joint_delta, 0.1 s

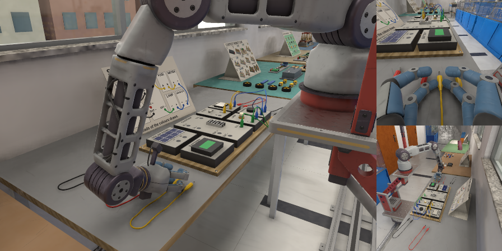R joints -53 79 83 -32 79 -100, 524 231 28, -2 -91 -42, -100 3 0, 22, tips 18 -20 130, 18 18 128, -18 13 146, -18 -10 144. Torso joints 561. Base. Camera 128 772 451, 51 -78 -37, -84 -54 -1

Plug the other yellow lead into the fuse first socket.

R499489509501502500500t500499500i500499500m499490496r500509496
